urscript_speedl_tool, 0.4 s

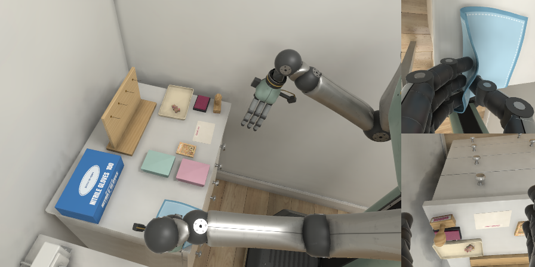R 217 788 682, -24 97 7, -26 0 -97, 126, tips 0 -75 145, 23 74 147, 0 74 147, -23 74 147. L -40 862 267, 8 94 32, 23 -33 92, 0, tips 0 8 146, 23 -4 147, 0 -9 148, -23 -6 147. Camera 1714, 3 81 59, 100 -4 0

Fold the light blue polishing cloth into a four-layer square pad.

speedl(in_tool([0.000, 0.000, 0.000, 0.00, 0.00, 0.00]), a=5) # right
rq_move(0) # right
set_thumb([0.000, 0.000, 0.000]) # right
set_index([0.000, 0.000, 0.000]) # right
set_middle([0.000, 0.000, 0.000]) # right
set_ring([0.000, 0.000, 0.000]) # right
speedl(in_tool([0.003, 0.066, 0.008, 0.70, -0.01, 0.02]), a=5) # left
rq_move(255) # left
set_thumb([0.000, 0.000, 0.000]) # left
set_index([0.000, 0.000, 0.000]) # left
set_middle([0.000, 0.000, 0.000]) # left
set_ring([0.000, 0.000, 0.000]) # left
